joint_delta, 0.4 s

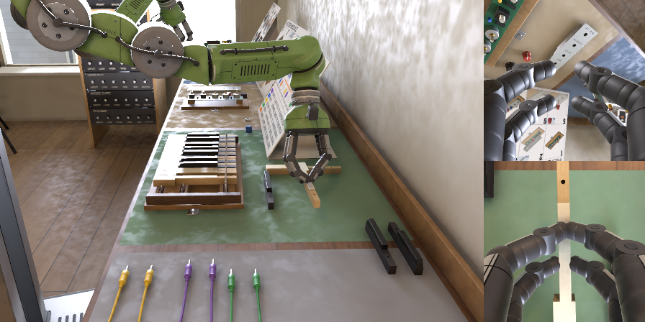R joints 2 29 28 34 113 118 -30, 605 -326 83, -10 -45 -89, -97 23 0, 0, tips 19 -2 145, 18 7 145, -18 10 146, -18 -10 146. L joints 35 -4 49 85 128 123 32, 484 525 238, 32 42 -85, -44 86 26, 15, tips 19 16 146, 18 -16 146, -18 -16 146, -18 15 146. Torso joints 761. Base. Camera 250 -1051 486, 25 87 -42, 96 -28 0

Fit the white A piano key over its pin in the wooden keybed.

R463182717746474559211500t500528480i500461470m500458469r500542469 L500500499500500499501501t500499500i500501500m500501500r500500500 B500500500
